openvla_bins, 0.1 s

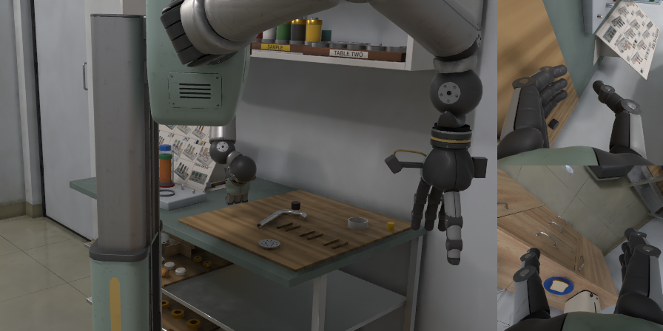R 308 114 967, -2 97 23, 4 -23 97, 126, tips 0 -75 145, 23 74 147, 0 74 147, -23 74 147. L -50 71 1918, -14 26 95, -17 -96 24, 40, tips 0 30 145, 23 -28 146, 0 -28 147, -23 -28 146. Base. Camera 614, 2 -97 -23

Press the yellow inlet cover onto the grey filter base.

129 129 128 128 128 128 255 128 128 128 128 128 128 128 128 128 128 128 128 129 128 128 128 128 128 81 128 128 128 128 128 128 128 128 128 128 128 128 128 128 128
